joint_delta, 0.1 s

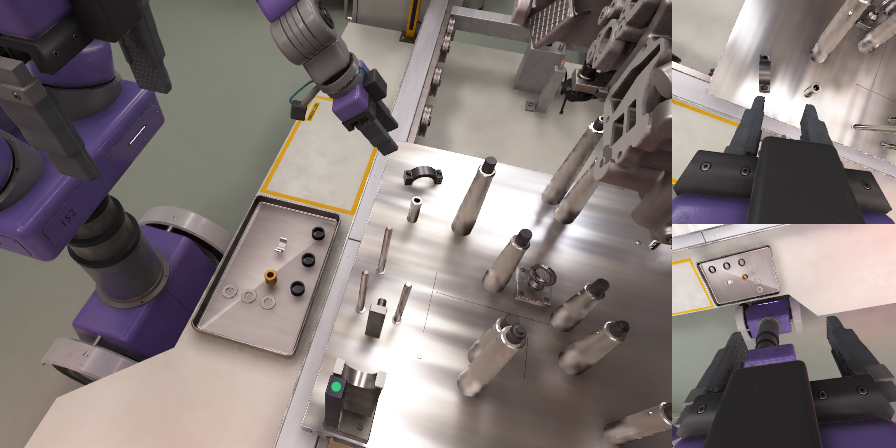R joints -14 21 0 62 -20 101 11, 454 -198 624, 0 0 -100, 0 -100 0, 94. L joints -10 40 -2 96 -77 28 80, 625 149 348, 59 12 -79, 21 -98 0, 44. Torso joints 194. Camera 691 -403 852, -15 56 -81, 96 29 2

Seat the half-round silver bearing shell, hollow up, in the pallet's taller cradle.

L506482504511511503483500
